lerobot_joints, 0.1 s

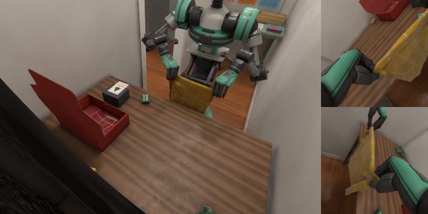R joints 49 36 -39 109 70 -75 -16, 481 -49 159, 4 8 -100, 40 91 9, 0, tips 15 38 125, 21 52 126, 4 49 126, -12 47 122, -28 49 109. L joints 21 35 -5 125 41 -86 6, 489 212 161, 11 -3 -99, -92 37 -11, 0, tips 15 -40 125, 22 -51 126, 3 -48 126, -13 -46 122, -28 -49 110. Torso joints 260. Base. Camera 1210 272 694, -63 -34 -70, -51 86 4
{"right_j1.pos": 49.3, "right_j2.pos": 35.9, "right_j3.pos": -39.3, "right_j4.pos": 109.1, "right_j5.pos": 70.1, "right_j6.pos": -75.2, "right_j7.pos": -16.3, "right_grip.pos": 0, "right_thumb_x.pos": 15.4, "right_thumb_y.pos": 37.8, "right_thumb_z.pos": 125.0, "right_index_x.pos": 21.1, "right_index_y.pos": 52.4, "right_index_z.pos": 126.1, "right_middle_x.pos": 3.5, "right_middle_y.pos": 49.2, "right_middle_z.pos": 126.0, "right_ring_x.pos": -12.3, "right_ring_y.pos": 46.6, "right_ring_z.pos": 121.8, "right_little_x.pos": -27.9, "right_little_y.pos": 48.9, "right_little_z.pos": 109.3, "left_j1.pos": 21.3, "left_j2.pos": 34.5, "left_j3.pos": -5.2, "left_j4.pos": 124.7, "left_j5.pos": 41.1, "left_j6.pos": -85.6, "left_j7.pos": 5.7, "left_grip.pos": 0, "left_thumb_x.pos": 14.7, "left_thumb_y.pos": -39.7, "left_thumb_z.pos": 125.0, "left_index_x.pos": 21.7, "left_index_y.pos": -50.8, "left_index_z.pos": 125.8, "left_middle_x.pos": 2.9, "left_middle_y.pos": -48.1, "left_middle_z.pos": 125.7, "left_ring_x.pos": -12.5, "left_ring_y.pos": -46.5, "left_ring_z.pos": 121.8, "left_little_x.pos": -28.0, "left_little_y.pos": -49.5, "left_little_z.pos": 109.6, "t1.pos": 260.4, "forward.pos": 0.0, "left.pos": 0.0, "turn_left.pos": 0.0}

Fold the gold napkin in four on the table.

{"right_j1.pos": 50.2, "right_j2.pos": 34.1, "right_j3.pos": -39.9, "right_j4.pos": 104.6, "right_j5.pos": 68.8, "right_j6.pos": -73.9, "right_j7.pos": -17.8, "right_grip.pos": 0, "right_thumb_x.pos": 15.7, "right_thumb_y.pos": 50.7, "right_thumb_z.pos": 120.7, "right_index_x.pos": 20.8, "right_index_y.pos": 42.1, "right_index_z.pos": 122.5, "right_middle_x.pos": 4.0, "right_middle_y.pos": 45.4, "right_middle_z.pos": 124.2, "right_ring_x.pos": -12.3, "right_ring_y.pos": 46.5, "right_ring_z.pos": 121.8, "right_little_x.pos": -27.5, "right_little_y.pos": 49.4, "right_little_z.pos": 109.2, "left_j1.pos": 23.2, "left_j2.pos": 33.6, "left_j3.pos": -6.7, "left_j4.pos": 120.5, "left_j5.pos": 40.5, "left_j6.pos": -83.2, "left_j7.pos": 4.1, "left_grip.pos": 0, "left_thumb_x.pos": 16.3, "left_thumb_y.pos": -52.5, "left_thumb_z.pos": 120.7, "left_index_x.pos": 20.8, "left_index_y.pos": -43.5, "left_index_z.pos": 122.7, "left_middle_x.pos": 3.8, "left_middle_y.pos": -43.7, "left_middle_z.pos": 123.5, "left_ring_x.pos": -12.5, "left_ring_y.pos": -46.4, "left_ring_z.pos": 121.8, "left_little_x.pos": -28.0, "left_little_y.pos": -49.4, "left_little_z.pos": 109.5, "t1.pos": 260.4, "forward.pos": 0.0, "left.pos": 0.0, "turn_left.pos": 0.0}
